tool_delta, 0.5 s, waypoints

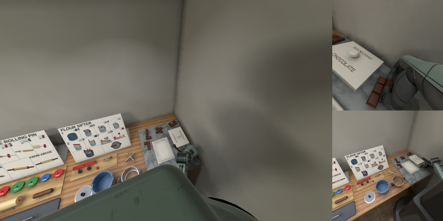R 165 899 360, -13 97 20, 85 0 52, 9, tips 22 35 129, 24 74 131, 8 53 82, -13 49 73. Base. Head 67 47. Camera 916, 0 74 68, 100 0 0

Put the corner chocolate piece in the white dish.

R503500490500500500491t501511496i503489495m500501496r500502495 B500500500 E500500
